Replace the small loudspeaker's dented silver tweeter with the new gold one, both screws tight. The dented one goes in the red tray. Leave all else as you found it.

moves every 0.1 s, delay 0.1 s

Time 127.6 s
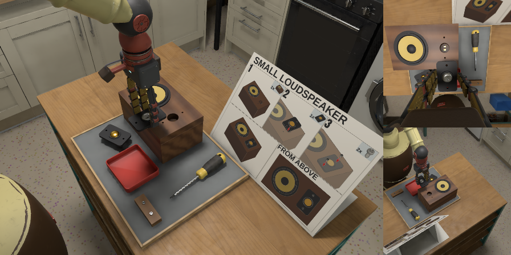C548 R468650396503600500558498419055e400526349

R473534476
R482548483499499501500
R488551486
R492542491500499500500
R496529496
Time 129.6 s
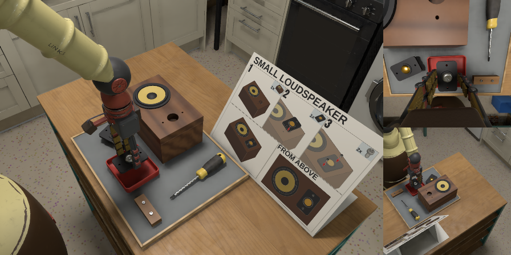C548 R456679386502600499559498420055e404532351

R499509499
R499505499
R500502500
hold
hold
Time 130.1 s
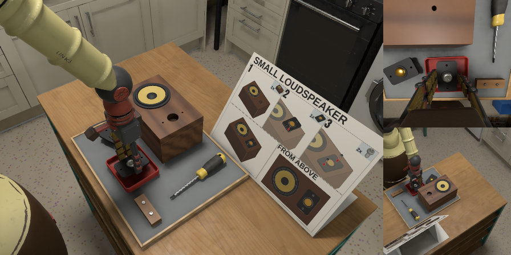C548 R457684386502600499559498420055e407534353

R499499499
hold
hold
R499499499500500500516
hold
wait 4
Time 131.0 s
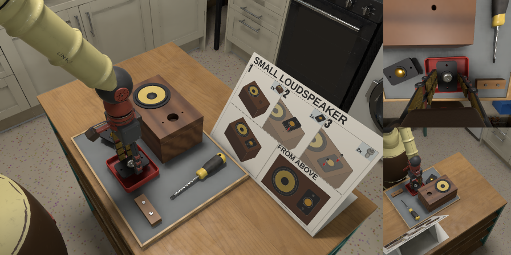C548 R457685386502600499559498420058e408534353

hold
hold
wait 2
R500492499
R499486499500501500500
R498479502500504500500
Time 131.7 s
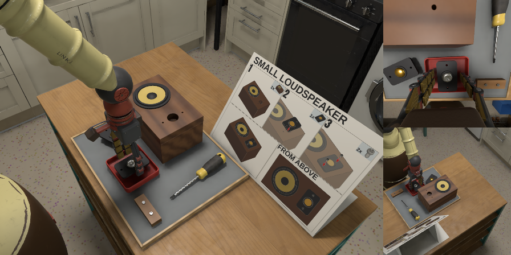C548 R457684386502600499560498420072e407534353

R495477507500510500497
R490482519500522500500
R483491529500535500500
R480496535500542500500
R478497536501545500500
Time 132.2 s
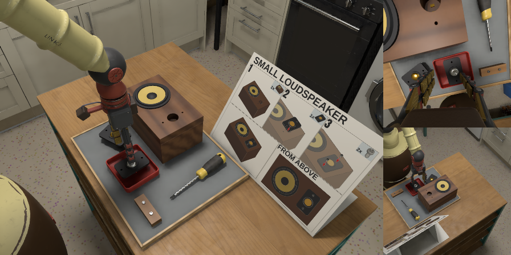C548 R452676394502600498533498405070e401531352

R477496535501546500500
R477495534501544500500
R482496528501536501500
R487498521501527501500
R493504510501515501500
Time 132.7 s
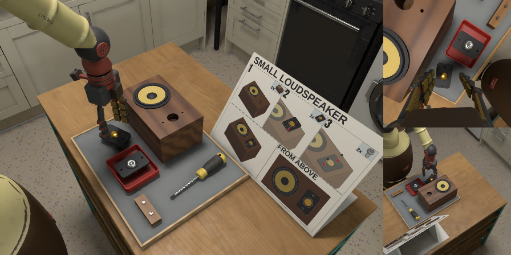C548 R442675415501600497458498409069e398531359

R497509503
R499510499
R500506498
R500502498
R500500499
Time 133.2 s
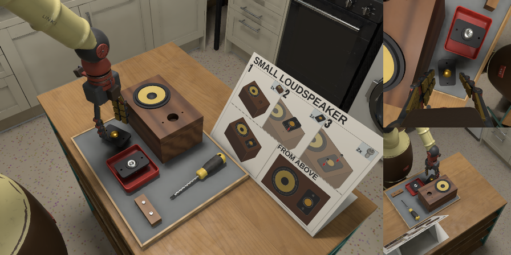C548 R441679418500600497446498416069e399533363

hold
R500499499
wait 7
R500504499
R499509500500501500500
R499511499
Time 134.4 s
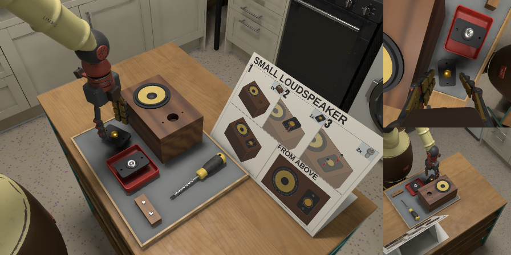C548 R441680418500600498447498415069e400534363

R499510499
R499508498
R499506499
R500502499
hold
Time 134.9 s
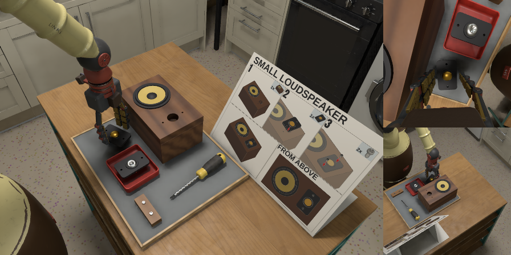C548 R440685418500600497446498416069e402536366

hold
R500499498501500500479
hold
R500499498500500500500
R500498499
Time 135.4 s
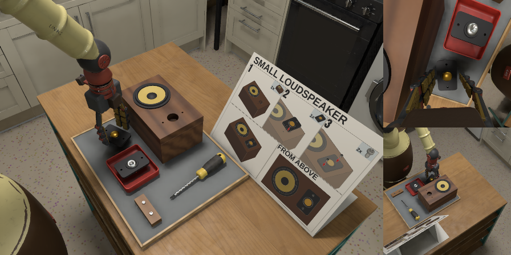C548 R440686418500600498446498416069e402536366

hold
hold
hold
hold
hold
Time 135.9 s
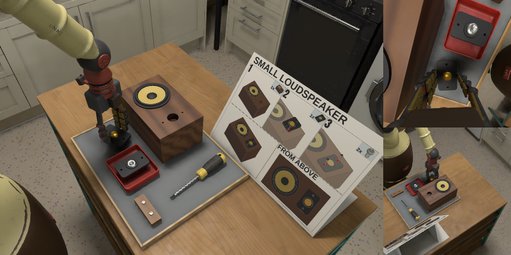C548 R440685418500600497446498416056e402536366

hold
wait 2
R501492499
R501483499500498500500
R502463499500490500500
R502446498500481500500
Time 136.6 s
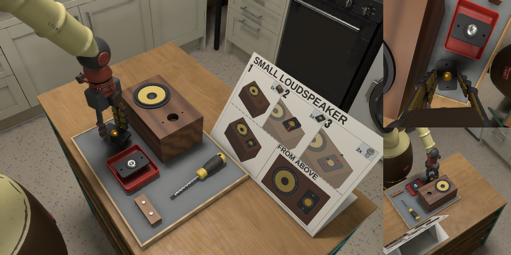C548 R441683419500600498447498415055e401535365

R504434498500474500500
R508435497500471500500
R523449497500470500500
R539466497499469501500
R555483497499469501500
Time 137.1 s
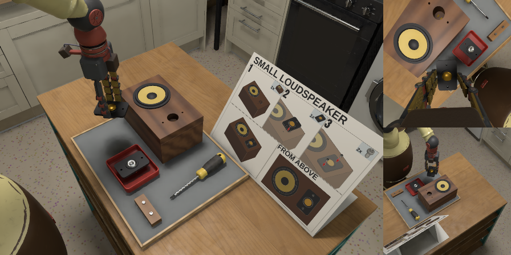C548 R444654416502600499488499401055e391525352

R564493497499469500500
R566498495500469499500
R564497494500470498500
R552497493500476498500
R537498495500482498500
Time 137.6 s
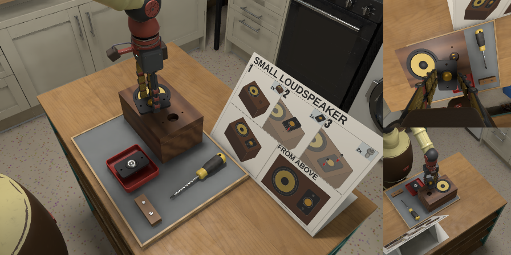C548 R475650413500600499542499409055e408530358

R519503498501490498500
R506508500
R499508501
R499505501
hold
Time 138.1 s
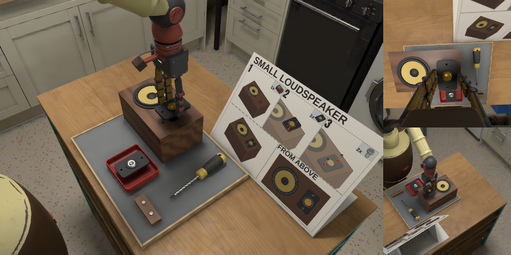C548 R486653412502600500557498418055e415534360

R500500499500500500500
hold
hold
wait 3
R498498500
hold
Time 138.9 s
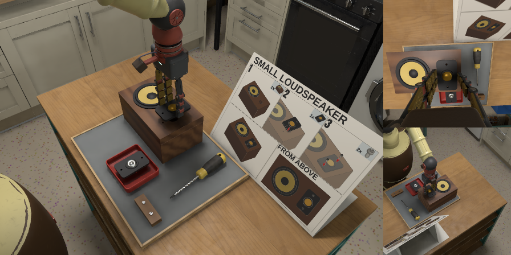C548 R486654412502600499557498418055e415534360

hold
hold
R499499499
R499501499
R499503499
R499504499
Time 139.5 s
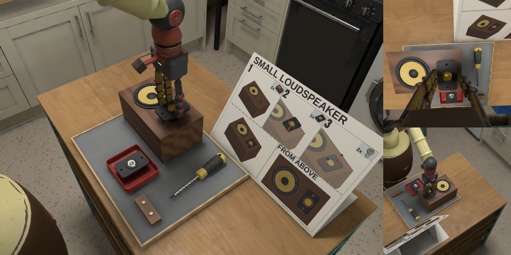C548 R485655412502600499557498418055e415534360

R498504499
R498504498
R499504498
R499504499500501500500
R499504500
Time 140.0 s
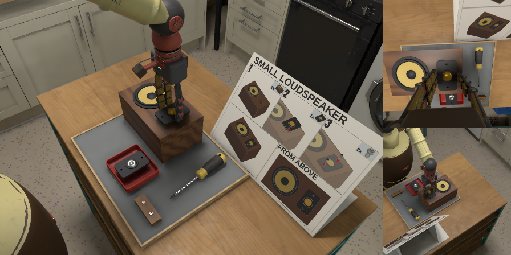C548 R485658411502600499557498418055e416535361

R499504500
R499505499
R499504499
R499503499
R499502500
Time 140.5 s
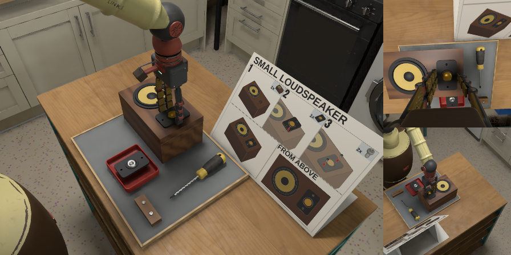C548 R485661412502600499556498417055e417536362

R499501500
R499502500
hold
hold
hold
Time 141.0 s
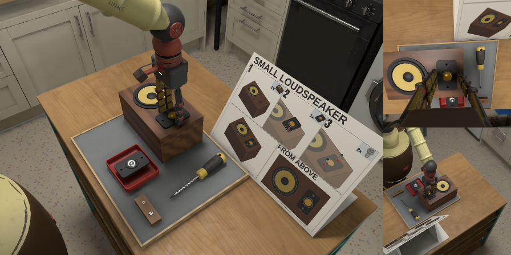C548 R485662412502600499556498417055e418537362

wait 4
R499499500
R499498499
hold
hold
hold
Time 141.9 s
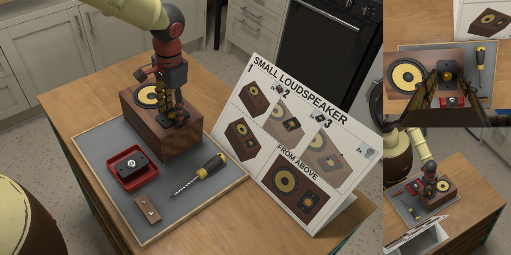C548 R485662412502600499556498417055e418537362

hold
hold
hold
hold
R499498499500500500515
R499498499500500500513
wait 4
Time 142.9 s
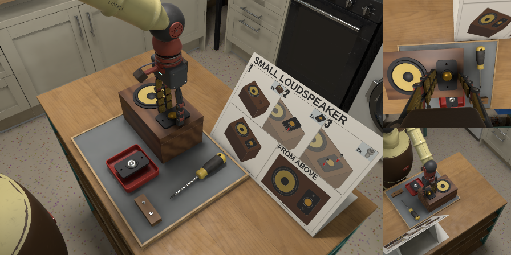C548 R485662411502600499556498417066e417537362

hold
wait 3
R499492500
R499485499
R498479494
R496478484500500500460
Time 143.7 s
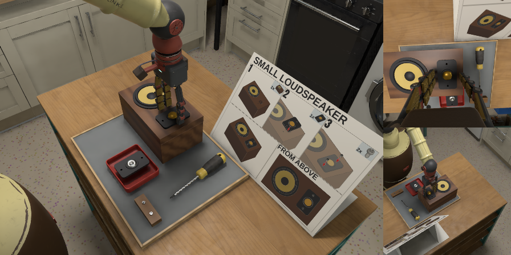C548 R485659412502600499556498417069e416536361

R492483466500500500460
R489492450500499500460
R487499441
R488503440
R488512443499500500460
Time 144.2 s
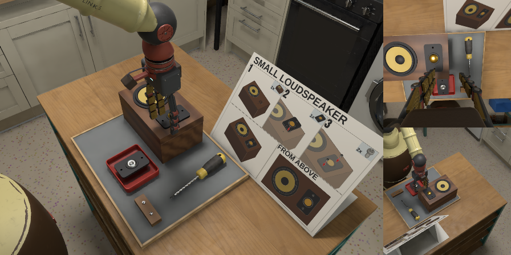C548 R481653393503600500557499418064e408529350

R488522447499500500461
R489529448
R489533448
R488535449
R487535452
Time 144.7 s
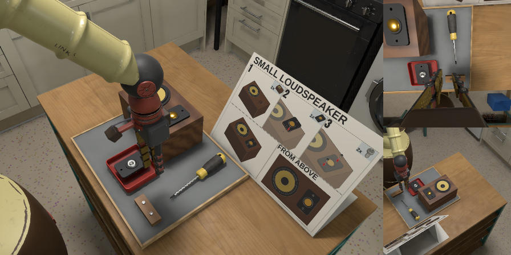C548 R476665365502600500557499418022e405528341

R489528461
R492521473
R496516486
R498513495
R499510499
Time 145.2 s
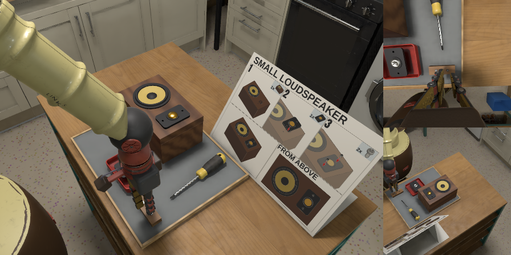C548 R471679348502600500557499418018e410532336

R499506500
R499503500
R499500500500500500500
hold
hold
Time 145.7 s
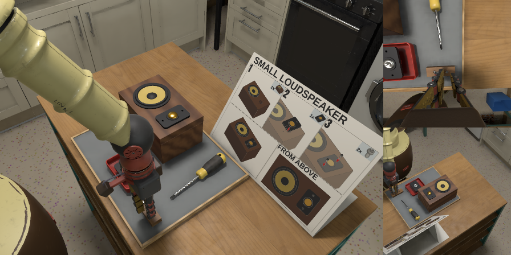C548 R471683348502600499557498418018e413533337

hold
R499501499
R500504499
R500507499
R499508499
R498508500
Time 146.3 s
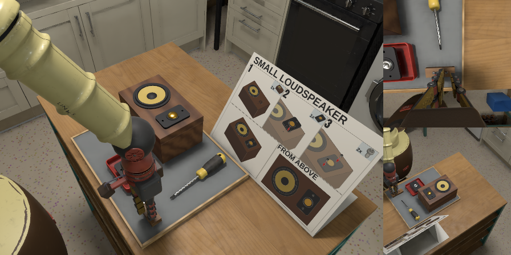C548 R472685347502600499557498418018e414534337

R498505500
R499502500
hold
R499501500500500500491
R499501500500500500491
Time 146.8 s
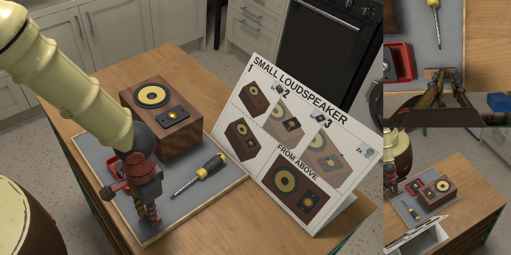C548 R472687347502600499557498418018e416536337

R499501500500500500491
hold
R498501500500500500484
hold
hold
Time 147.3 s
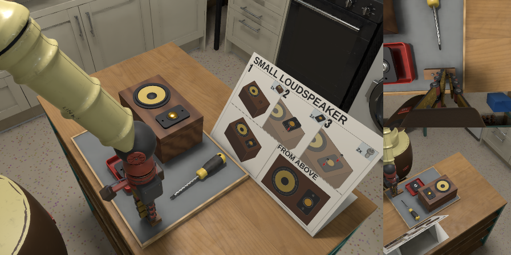C548 R472688348502600499557498418008e416536338

hold
hold
hold
R498498499
R498495500
R499490500
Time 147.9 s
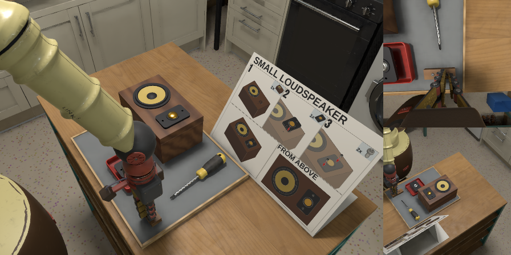C548 R472688347502600499557498418008e416536337

R499485500
R498481499
R498477502
R501471516
R502466531
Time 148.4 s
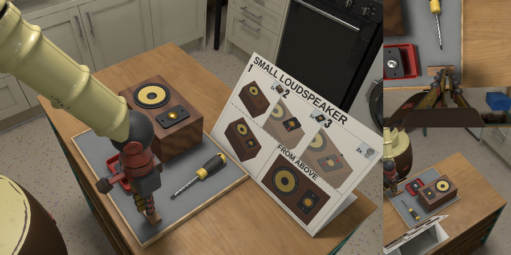C548 R472679348502600499557498418008e411532337

R502463543
R502461547
R504460549
R505461549
R505467550
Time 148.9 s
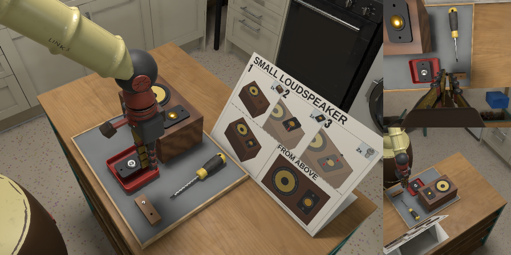C548 R474660371502600498557497418008e403527341

R505474552
R504484556
R504492557
R503498548
R503500535
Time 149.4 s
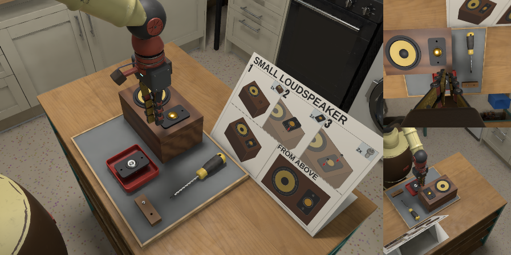C548 R477651399502600498557497418008e405528351

R501505517
R500509504
R500509498
R500506498
R500503500
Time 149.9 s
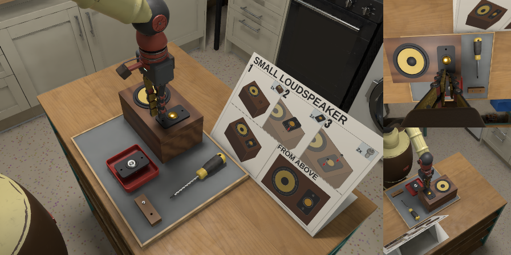C548 R477654405502600499557498418008e409531356

R500501500
hold
R499499499
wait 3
R500500500
R500501500
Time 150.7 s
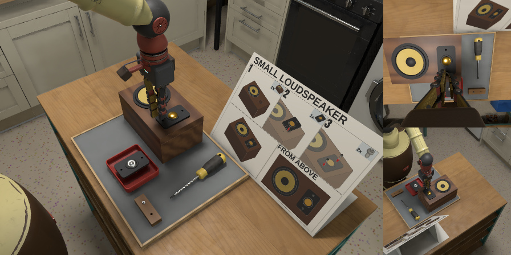C548 R478656406502600499557498418008e409531356

R499503500
R499503500
R499503499
R499502499
R499501499
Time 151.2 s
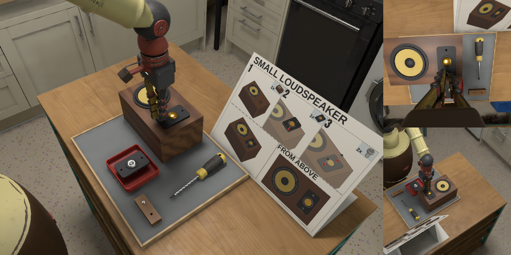C548 R478657406502600499557498418008e410532357

R499500499
R499500499
R499500499
R499501499
R499501499
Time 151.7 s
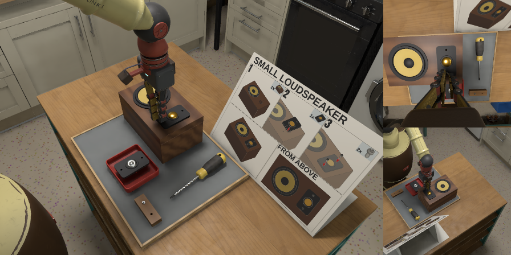C548 R478659406502600499557498418008e411532357

R498501499
R498500499
R499500499
R499500499
hold
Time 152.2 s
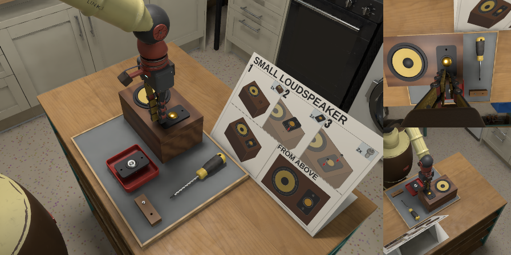C548 R477660406502600499557498418008e411532357

hold
hold
R499499500500500500514
R499499500500500500510
hold
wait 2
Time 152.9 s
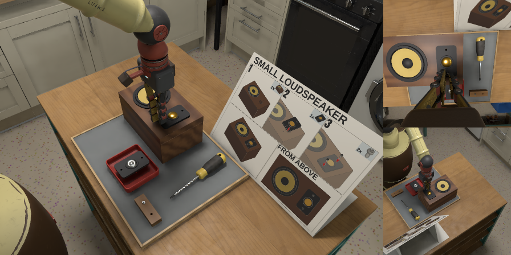C548 R477660406502600499557498418010e411533358

hold
hold
hold
R500493499
R499487498
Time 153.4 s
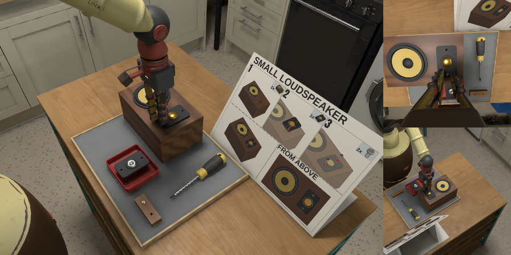C548 R477660406502600499557498418018e411532358

R498481492
R496481483
R493488466
R490498451
R488507444
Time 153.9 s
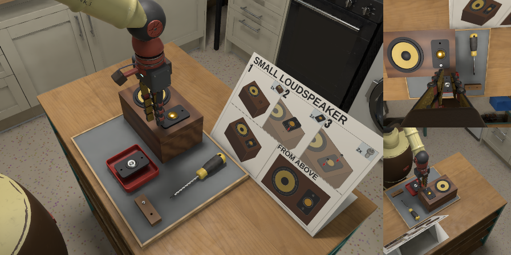C548 R475654396502600499557498418018e406529352

R490514445
R491526451
R493536456
R493542457
R492541458
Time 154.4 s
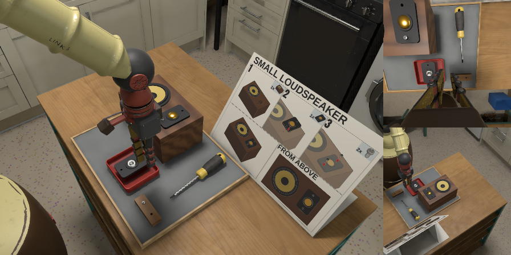C548 R471666371502600500557499418018e403528343

R492533465
R493524475
R496516487
R498513496
R499509500
